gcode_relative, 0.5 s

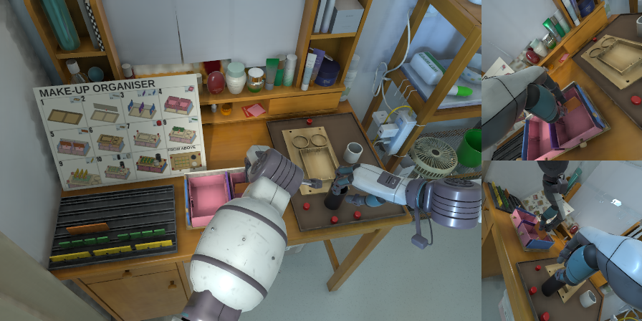R 526 -4 885, 39 8 -92, 80 47 38, 16, tips 21 40 153, 30 76 155, 6 77 154. L 661 186 854, 9 10 -99, -96 27 -6, 0, tips 22 -47 152, 30 -67 154, 5 -66 154. Base. Camera 223 442 1605, 55 -26 -79, -39 -92 4

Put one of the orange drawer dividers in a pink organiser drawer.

T2 G91 G1 X-0.2 Y1.3 Z-5.1 A-0.3 B0.2 C0.0 S0.0
